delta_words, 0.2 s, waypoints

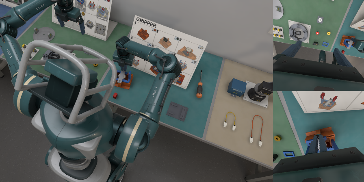R -32 970 686, 0 100 -1, 96 0 -28, 8. L -293 758 779, 0 100 -1, 92 0 -39, 110. Base. Camera 1040, 4 87 48, 100 -4 0

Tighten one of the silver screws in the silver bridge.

R right 2 down 1 away 2 cw 56 tipright 1 close 8 L right 1 away 1 cw 1 B500501499
